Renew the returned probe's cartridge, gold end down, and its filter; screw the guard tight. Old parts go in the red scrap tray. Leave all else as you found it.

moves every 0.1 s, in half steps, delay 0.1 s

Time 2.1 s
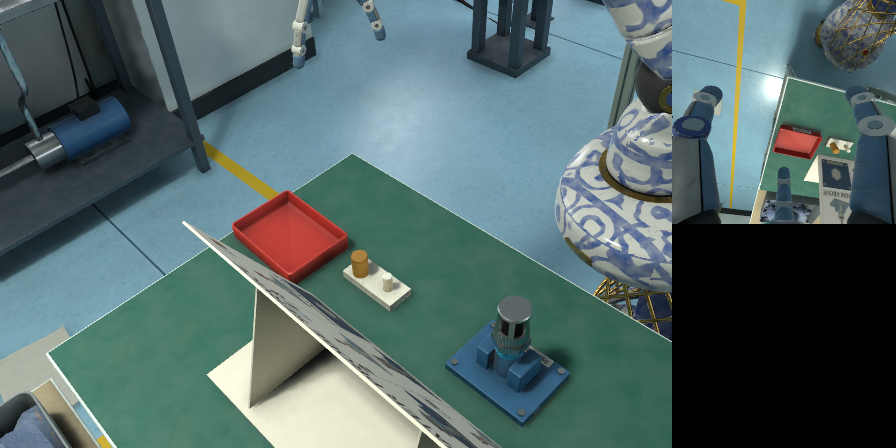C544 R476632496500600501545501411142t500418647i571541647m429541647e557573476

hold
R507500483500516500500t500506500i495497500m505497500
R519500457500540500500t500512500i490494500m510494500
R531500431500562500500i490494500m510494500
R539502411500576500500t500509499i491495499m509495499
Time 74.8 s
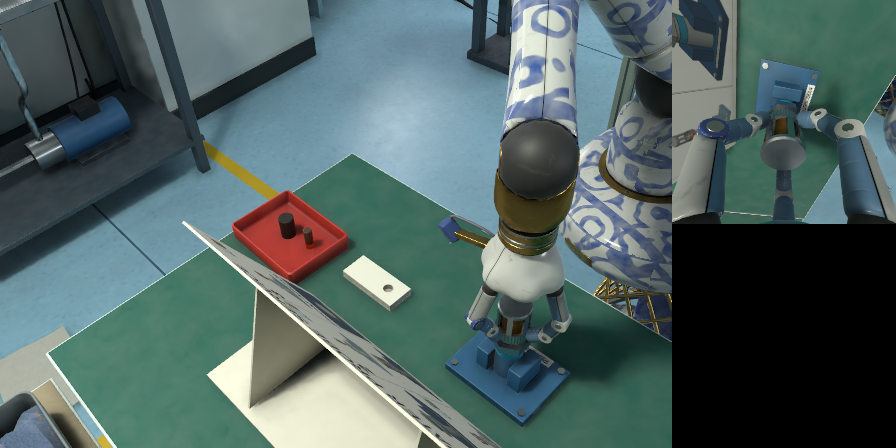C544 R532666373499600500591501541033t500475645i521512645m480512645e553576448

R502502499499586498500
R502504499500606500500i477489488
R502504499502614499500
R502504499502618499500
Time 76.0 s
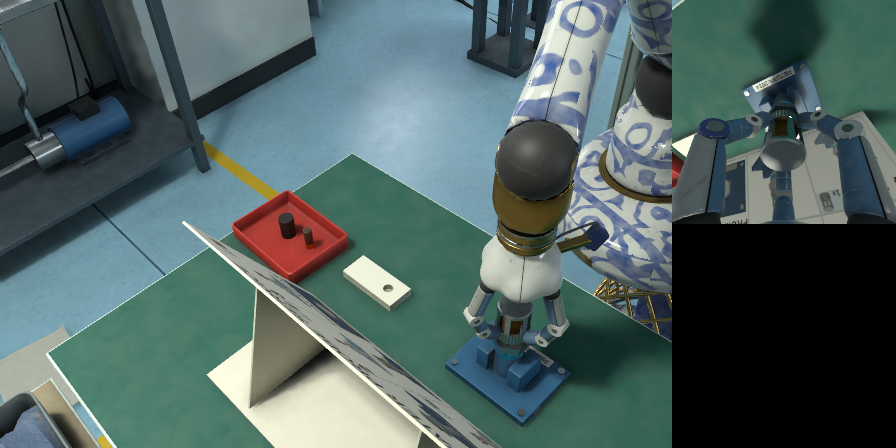C544 R532667376500600501468501405033t500475645i520513645m479512645e568568439

R503502500500620500500
R503504500500620500500
R503504500500618500500
R503502500499618498500
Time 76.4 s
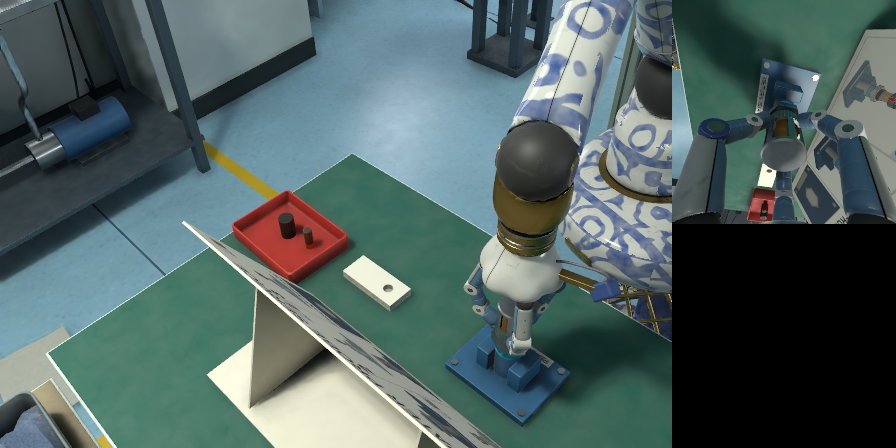C544 R533667376500600501406500466033t500476645i520513645m479512645e572568436

R502502499499620498500
R502504499500620500500
R502504499500620500500
R502504499500618500500
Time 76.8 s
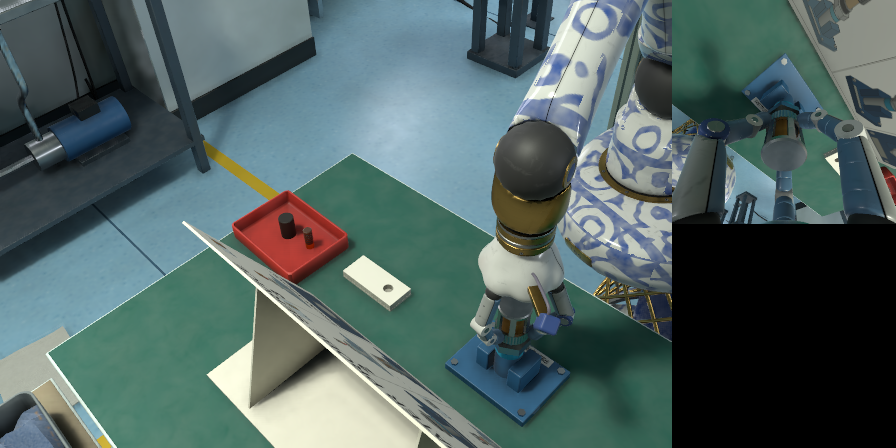C544 R534667375501600499415501552033t500476645i520513645m479512645e575567433

R502504499500618500500
R502504499500612500500
R502504499500596500500t500512495i483490492m517490492
R502504499500558500500t500504499i494496498m506496498
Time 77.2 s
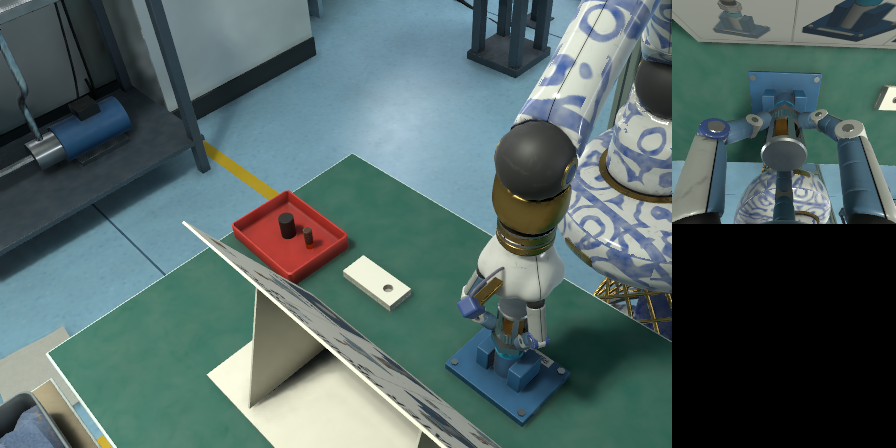C544 R534667373500600499485501599033t500476645i521513645m479512645e578567431

R502504499500512500500t500499500i500501500m499500500
R502504499500458500500t500499500i500501500m499500500
R500504497500418500500t500498500i501501500m498501500
R499502498500396500500e481502511
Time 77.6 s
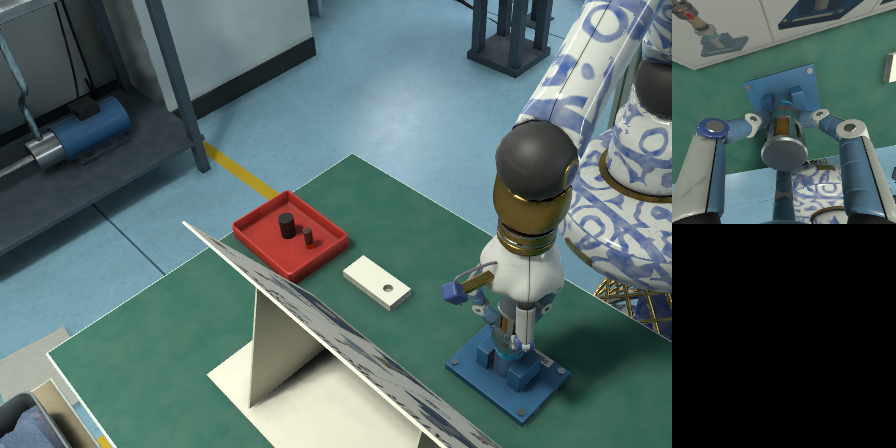C544 R534667373500600499496501600037t500474645i522515645m478513645e579567430

R500500500500386500500
R500498500500384500500
R502498499500384500500t500501500
R500500500500382500500
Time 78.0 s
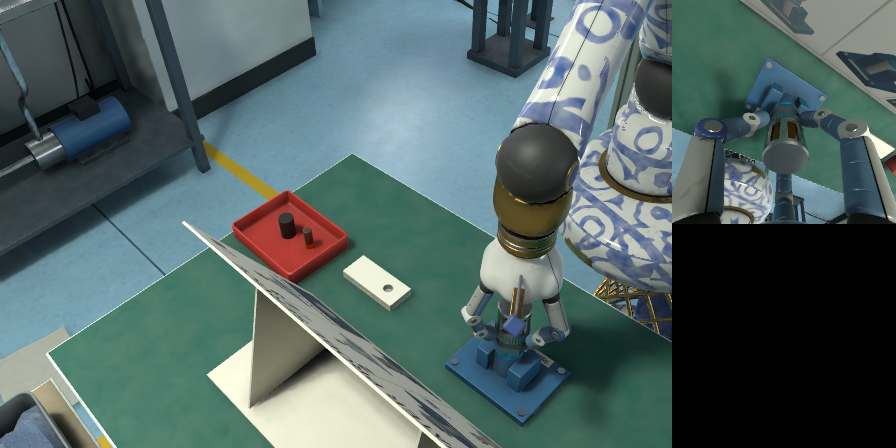C544 R534667374500600500424501565039t500473645i523515645m476514645e575567433

R500500500500384500500
R500500500500384500500
R500500500500384500500
R500500500502382499500m502500500
